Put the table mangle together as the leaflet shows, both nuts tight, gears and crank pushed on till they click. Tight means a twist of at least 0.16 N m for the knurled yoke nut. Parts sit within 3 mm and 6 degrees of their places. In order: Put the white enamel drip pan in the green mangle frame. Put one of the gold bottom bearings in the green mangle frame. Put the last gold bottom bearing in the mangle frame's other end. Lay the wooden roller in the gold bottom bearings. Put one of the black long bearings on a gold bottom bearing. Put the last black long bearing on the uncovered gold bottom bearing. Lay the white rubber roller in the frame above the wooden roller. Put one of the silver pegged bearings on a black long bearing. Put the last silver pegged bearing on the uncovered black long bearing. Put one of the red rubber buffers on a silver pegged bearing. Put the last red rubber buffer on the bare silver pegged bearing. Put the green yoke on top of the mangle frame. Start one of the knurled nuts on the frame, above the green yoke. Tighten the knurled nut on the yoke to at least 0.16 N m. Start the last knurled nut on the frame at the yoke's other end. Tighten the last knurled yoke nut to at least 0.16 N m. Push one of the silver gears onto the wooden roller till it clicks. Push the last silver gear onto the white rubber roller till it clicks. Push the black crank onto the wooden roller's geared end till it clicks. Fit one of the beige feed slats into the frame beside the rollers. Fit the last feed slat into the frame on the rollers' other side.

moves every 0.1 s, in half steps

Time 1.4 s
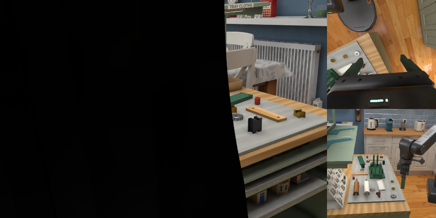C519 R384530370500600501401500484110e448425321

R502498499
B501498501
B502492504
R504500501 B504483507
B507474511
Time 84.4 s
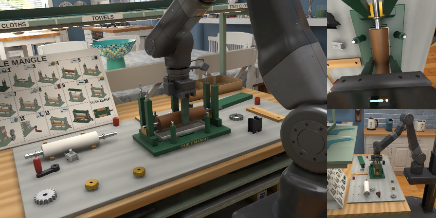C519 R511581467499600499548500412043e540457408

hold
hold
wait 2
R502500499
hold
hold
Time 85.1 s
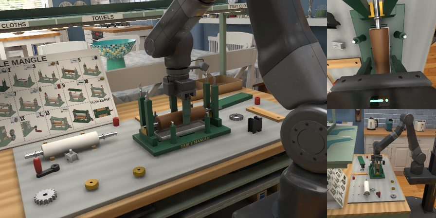C519 R511581467499600499547500412060e540457408

R502494499
R504488499502500499503
R501474497
R497460499500500500497
R497444499500500500500
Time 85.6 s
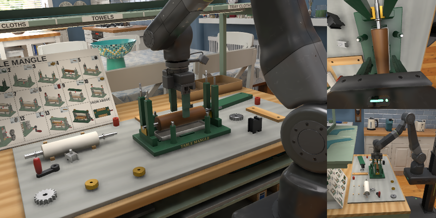C519 R511574467499600500548500412063e542455405

R501434497500500500495
R503430497
R503432497500500500490
R504432499
R504432499
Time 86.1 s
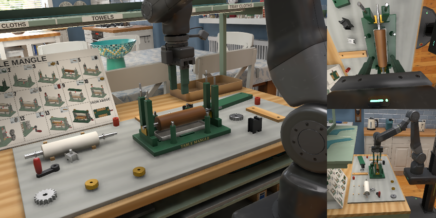C519 R511556466499600500548500412053e549451397

R504440499
R502450499
R501464502
R503478501
R502488499
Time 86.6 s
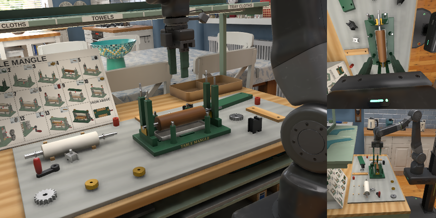C519 R512546467499600500548500412053e553449393

hold
hold
hold
R501500508500498500500
R500502519499494503500
R498502535498490505500
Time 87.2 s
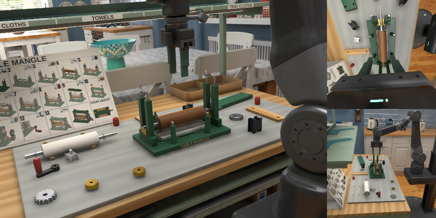C519 R512546469498600499550500413053e552449394

R496504548496486506503
R501508561495482508500
R504514569493480511500
R511522571493480509500
R516532569493480509494
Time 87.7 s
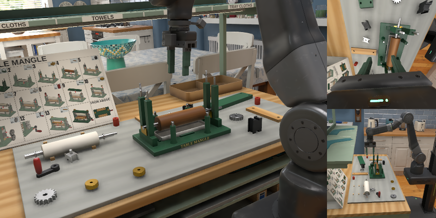C519 R513550487491599492564499423056e547455409

R524542561493482509500
R530550555495484508492
R528554549495484508500
R525554546493484509500
R522552543492486507500
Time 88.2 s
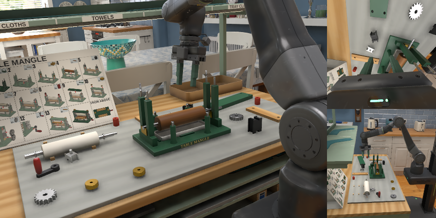C519 R519564502485597482576500434048e546465428

R517550541494488506500
R513548536494488506500
R509546531494490506503
R504538524493492505500
R502528518495494504500
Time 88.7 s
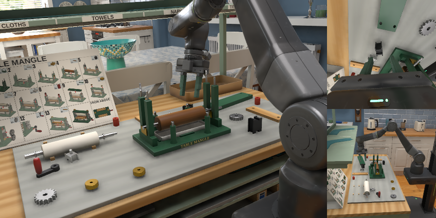C519 R522576511482595474581500442048e545476442

R500518513497496503500
R500510506499498503503
R500504500500498500495
hold
R499498498
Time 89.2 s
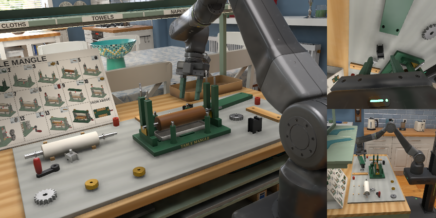C519 R522578512482595473583500444046e545480445

R499498498500500500505
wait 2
R501500497
R501504497
R499510498500500500503
R500516500500500500497
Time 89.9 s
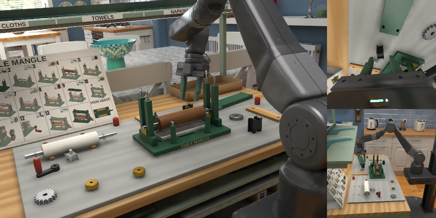C519 R522580512482594473583500444046e545480446

R498518501
R498520501500500500496
R498520501500500500506
R500518500
R500512500
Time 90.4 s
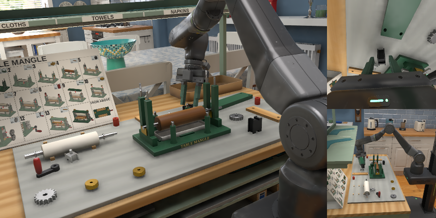C519 R522585513482594473583500444042e544483448

R499506498
R499502498
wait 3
R501498497500500500492
hold
hold
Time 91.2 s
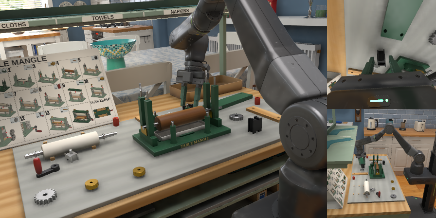C519 R522586513482594473583500444042e544483448

hold
R500498500503500501492
hold
R501498497500500500492
hold
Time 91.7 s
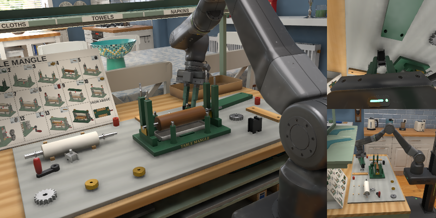C519 R522586513481594473583501444023e544483448

R499498498500500500492
hold
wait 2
R501496497
R501490497500502500500
R505482490500506500500
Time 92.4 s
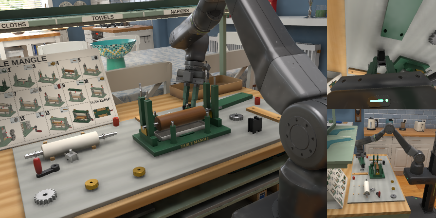C519 R522585513481594473582500443022e544483448

R508476482500510500500
R514472469500516500500
R519470459500524500500
R520466456500532500500
R519464457500536500500
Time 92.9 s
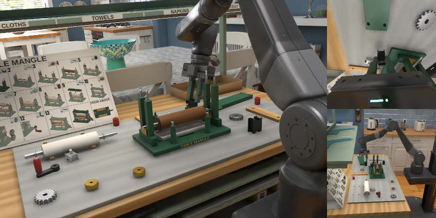C519 R526578505476594477570501429022e549473439

R515458465500538500500
R512452474500538500500
R511448483500538500500
R510446486500538500500
R508442487500538500500
